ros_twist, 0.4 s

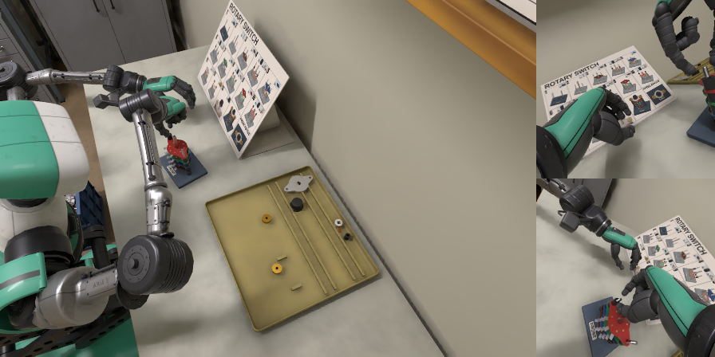R 487 105 134, 1 5 -100, 58 82 5, 7, tips 16 31 124, 16 63 126, 6 44 69, -10 42 61, -22 39 56. L 569 224 78, 50 -43 -75, -75 22 -63, 20, tips 15 -30 124, 21 -64 125, 4 -65 125, -12 -65 122, -27 -67 109. Base. Camera 432 -577 806, 27 51 -82, 89 -45 2

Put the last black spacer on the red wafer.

right_twist: {linear: {x: 0.033, y: -0.039, z: 0.075}, angular: {x: -0.04, y: -0.08, z: 0.06}}
right_gripper: {position: 0.008}
right_thumb: {thumb_x: 0.000, thumb_y: 0.000, thumb_z: 0.000}
right_index: {index_x: 0.000, index_y: 0.000, index_z: 0.000}
right_middle: {middle_x: 0.000, middle_y: -0.001, middle_z: 0.003}
right_ring: {ring_x: 0.000, ring_y: -0.001, ring_z: 0.007}
right_little: {little_x: 0.001, little_y: 0.001, little_z: 0.008}
left_twist: {linear: {x: 0.000, y: 0.000, z: 0.000}, angular: {x: 0.00, y: 0.00, z: 0.00}}
left_gripper: {position: 0.020}
left_thumb: {thumb_x: 0.000, thumb_y: 0.000, thumb_z: 0.000}
left_index: {index_x: 0.000, index_y: 0.000, index_z: 0.000}
left_middle: {middle_x: 0.000, middle_y: 0.000, middle_z: 0.000}
left_ring: {ring_x: 0.000, ring_y: 0.000, ring_z: 0.000}
left_little: {little_x: 0.000, little_y: 0.000, little_z: 0.000}
cmd_vel: {linear: {x: 0.000, y: 0.000}, angular: {z: 0.000}}
